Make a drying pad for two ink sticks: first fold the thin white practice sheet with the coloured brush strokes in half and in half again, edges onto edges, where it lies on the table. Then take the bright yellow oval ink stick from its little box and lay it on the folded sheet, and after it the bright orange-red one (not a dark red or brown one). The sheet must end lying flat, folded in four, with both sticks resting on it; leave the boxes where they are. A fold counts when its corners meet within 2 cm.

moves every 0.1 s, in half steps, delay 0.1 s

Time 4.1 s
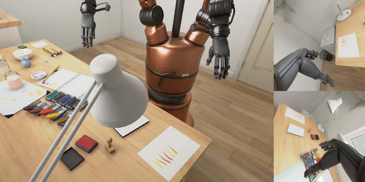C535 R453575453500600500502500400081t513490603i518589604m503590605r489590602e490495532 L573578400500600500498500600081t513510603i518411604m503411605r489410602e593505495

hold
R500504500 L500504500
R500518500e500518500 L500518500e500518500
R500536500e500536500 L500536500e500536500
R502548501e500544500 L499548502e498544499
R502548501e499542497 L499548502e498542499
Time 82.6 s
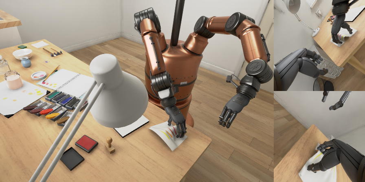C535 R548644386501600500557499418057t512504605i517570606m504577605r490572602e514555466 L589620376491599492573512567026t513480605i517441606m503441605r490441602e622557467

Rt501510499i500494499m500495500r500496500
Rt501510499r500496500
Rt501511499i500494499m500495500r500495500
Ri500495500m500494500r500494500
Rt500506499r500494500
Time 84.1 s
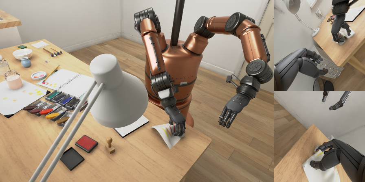C535 R548643386501600500557499418036t512514605i518561606m504566605r489559603e514555466 L589620376491599492573512567026t513480605i517441606m503441605r490441602e621557467

R499480502t500480500i500520500m500518500r500524499
R498472499i500516498m500512499r500518498
R493472497
R485480494
R476488489
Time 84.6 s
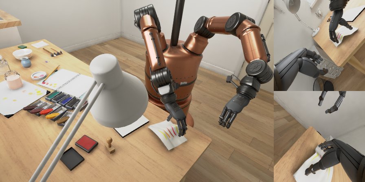C535 R547638386501600500557499418079t512493604i518585605m503585605r489586602e513551468 L589620376491599492573512567026t513480605i517441606m503441605r490441602e621557467

R473494486
R475498486
R483498489
R492498493
R497500497
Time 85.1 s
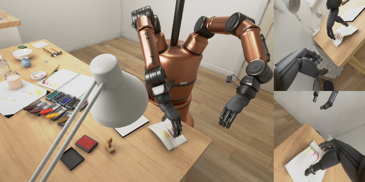C535 R541637382501600500557499418080t512493604i518586605m503585605r489586602e511554467 L589620376491599492573512567026t513480605i517441606m503441605r490441602e621557467

hold
R499500502497502501500
R500498500
R500498500500500500500
hold
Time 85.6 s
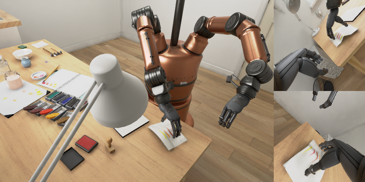C535 R541637382500600499557499418080t512493604i518586605m503585605r489586602e511554467 L589620376491599492573512567026t513480605i517441606m503441605r490441602e621557467

hold
R498504499500504500500
R494508498500508500500
R493516495500510500500
R493522495500510500500
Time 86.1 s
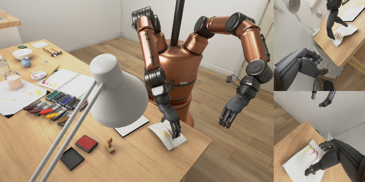C535 R540638382501600499554499416080t512493604i518586605m503585605r489586602e512555467 L589620376491599492573512567026t513480605i517441606m503441605r490441602e621557467

R495522496
R498518499
R499510502
hold
hold
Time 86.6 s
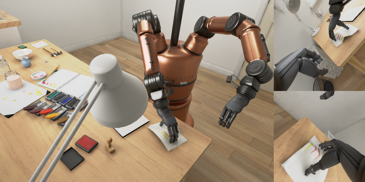C535 R539643381501600499551499414080t512493604i518586605m503585605r489586602e512557466 L589620376491599492573512567026t513480605i517441606m503441605r490441602e621557467

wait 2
R500502500
R500504500
R500508500
R500508500
R500508500
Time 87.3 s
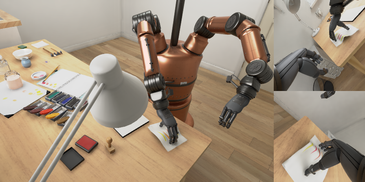C535 R539644381501600499551499414080t512493604i518586605m504585605r489586602e512558465 L589620376491599492573512567026t513480605i517441606m503441605r490441602e621557467

R499510502
R499510502
hold
Rt500502500
Rm499501500
Rt500502501m499501501
R499510502m499501501
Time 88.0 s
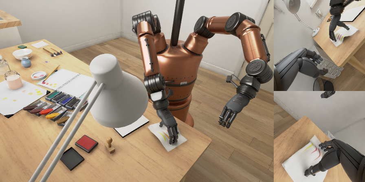C535 R539644381501600498551498414081t512492604i518586605m504585605r489586602e512558465 L589620376491599492573512567026t513480605i517441606m503441605r490441602e622557467

Rt500503501
Rt500507501i500495500m500495500r501495500
Rt500514501i500487500m500488500r501488500
Ri500488500m500488500r500488500
Rt500513500i500489500m500487500r500488500
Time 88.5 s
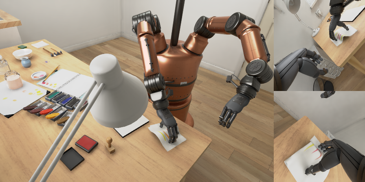C535 R539644381500600499551498414065t512499605i518575605m503578605r490576602e512558465 L589620376491599492573512567026t513480605i517441606m503441605r490441602e621557467

Rt500512500i500495500m500495500r500495500
Rt501506500i500495500m500495500r500495500
R499510502502500501500t501506500m500495500
Rt501506500
hold
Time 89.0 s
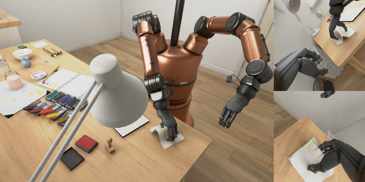C535 R539644381500600499551499414052t512505604i518569605m503571605r490569602e512558465 L589620376491599492573512567026t513480605i517441606m503441605r490441602e622557467

Rt500503500m500499500r500496500
Rt501507500i500496500m500498500r500495500
Rt501512500i500494500m500497500
Rt501513500i500492500m500496500
Rt501512499i500493499m500496500r500498500
